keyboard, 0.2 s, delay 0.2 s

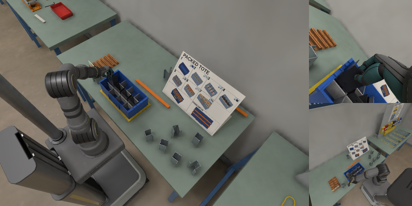R -269 888 737, 17 98 12, 64 -20 74, 0, tips 12 33 104, 17 44 105, 2 43 105. Base. Camera 1031, 0 85 52, 100 0 0

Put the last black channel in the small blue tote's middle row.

-
